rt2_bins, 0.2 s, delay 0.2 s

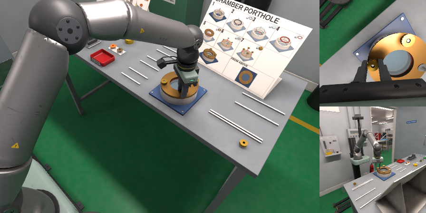R 649 -45 73, 0 0 -100, 54 84 0, 25. Base. Camera 174 -328 621, 50 41 -76, 66 -75 2

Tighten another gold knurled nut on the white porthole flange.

0 128 128 128 128 128 45 228 128 128 128
